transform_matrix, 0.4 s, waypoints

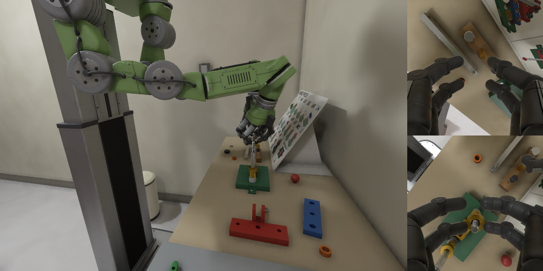R 474 70 123, -29 33 -90, 75 66 0, 15, tips 18 -17 129, 18 14 128, -18 18 130, -18 -18 130. L 478 209 107, 0 0 -100, 78 -63 0, 30, tips 19 23 146, 18 -23 147, -18 -23 146, -18 23 146. Base. Camera 513 -601 345, -30 91 -28, 95 29 -6
right matrix: -0.592 0.752 -0.291 0.474 0.677 0.659 0.327 0.070 0.438 -0.003 -0.899 0.123; gripper: 0.015; thumb: 0.018 -0.017 0.129; index: 0.018 0.014 0.128; middle: -0.018 0.018 0.130; ring: -0.018 -0.018 0.130
left matrix: 0.627 0.779 -0.003 0.478 0.779 -0.627 -0.002 0.209 -0.004 -0.001 -1.000 0.107; gripper: 0.030; thumb: 0.019 0.023 0.146; index: 0.018 -0.023 0.147; middle: -0.018 -0.023 0.146; ring: -0.018 0.023 0.146
base: 0.000 0.000 0.000

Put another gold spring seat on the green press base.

right matrix: -0.595 0.751 -0.285 0.474 0.676 0.660 0.328 0.071 0.434 0.003 -0.901 0.106; middle: -0.018 0.015 0.128; ring: -0.018 -0.013 0.128
left matrix: 0.627 0.779 0.001 0.478 0.779 -0.627 0.003 0.209 0.003 -0.001 -1.000 0.108; middle: -0.018 -0.023 0.147; ring: -0.018 0.023 0.147
